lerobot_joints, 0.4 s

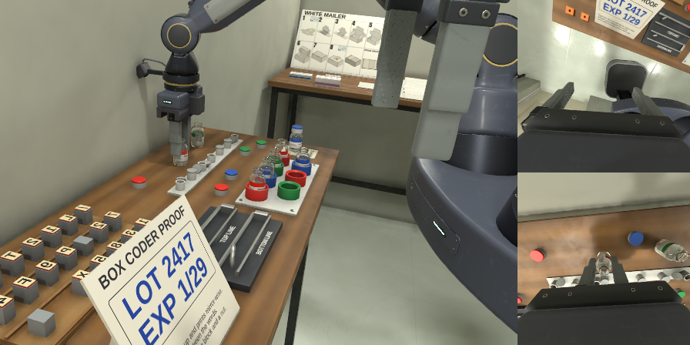R joints 3 57 -7 69 -18 53 18, 593 -258 36, -1 -1 -100, -24 -97 1, 28. L joints -19 -6 -19 113 -23 74 7, 329 292 282, 0 0 -100, 0 -100 0, 110. Torso joints 529. Camera 425 597 353, 0 -92 -38, -100 -4 9
{"right_j1.pos": 2.5, "right_j2.pos": 57.2, "right_j3.pos": -7.0, "right_j4.pos": 69.1, "right_j5.pos": -18.1, "right_j6.pos": 53.2, "right_j7.pos": 18.4, "right_grip.pos": 25, "left_j1.pos": -19.1, "left_j2.pos": -5.6, "left_j3.pos": -19.1, "left_j4.pos": 112.7, "left_j5.pos": -22.9, "left_j6.pos": 73.9, "left_j7.pos": 6.8, "left_grip.pos": 100, "t1.pos": 529.4}

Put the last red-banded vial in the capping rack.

{"right_j1.pos": 2.5, "right_j2.pos": 54.0, "right_j3.pos": -5.1, "right_j4.pos": 69.0, "right_j5.pos": -19.4, "right_j6.pos": 56.9, "right_j7.pos": 18.9, "right_grip.pos": 23, "left_j1.pos": -19.1, "left_j2.pos": -5.6, "left_j3.pos": -19.2, "left_j4.pos": 112.8, "left_j5.pos": -22.9, "left_j6.pos": 73.7, "left_j7.pos": 6.8, "left_grip.pos": 100, "t1.pos": 530.4}
